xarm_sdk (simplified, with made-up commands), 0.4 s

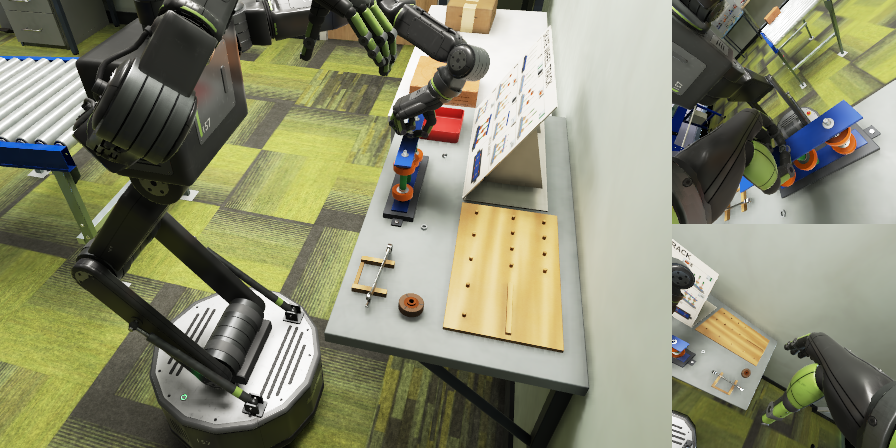R 405 -135 1281, 0 0 -100, 100 0 0, 96, tips 15 -12 123, 21 106 124, 4 106 125, -13 107 122, -28 104 102. L 457 204 943, 0 -1 -100, 100 0 0, 2, tips 18 -34 106, 19 -57 107, 7 -45 63, -10 -43 56, -22 -41 51. Base. Camera 595 -816 1599, -22 71 -67, 96 27 -3
right.set_servo_cartesian([405.5, -134.8, 1281.4, -179.8, 0.0, 89.9])
right.set_gripper_position(850)
right.move_thumb(15.0, -12.0, 123.1)
right.move_index(21.1, 105.6, 124.2)
right.move_middle(4.0, 106.2, 125.3)
right.move_ring(-12.5, 106.7, 121.6)
right.move_little(-28.1, 104.4, 102.2)
left.set_servo_cartesian([456.8, 204.3, 943.1, -179.8, 0.8, 90.2])
left.set_gripper_position(16)
left.move_thumb(17.6, -33.9, 106.2)
left.move_index(18.6, -56.7, 107.0)
left.move_middle(6.7, -44.8, 62.9)
left.move_ring(-9.9, -42.9, 55.8)
left.move_little(-21.7, -41.3, 51.0)
base.move(0.0, 0.0, 0.0)

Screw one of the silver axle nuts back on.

right.set_servo_cartesian([405.2, -135.5, 1281.4, -179.9, 0.0, 89.9])
left.set_servo_cartesian([455.4, 205.3, 943.3, -179.8, 0.1, 70.4])
left.set_gripper_position(44)
left.move_thumb(17.4, -30.7, 106.4)
left.move_index(18.5, -59.9, 107.3)
left.move_middle(6.7, -44.8, 63.5)
left.move_ring(-10.0, -43.2, 55.6)
left.move_little(-21.3, -41.3, 51.0)
base.move(-0.1, 0.0, 0.0)
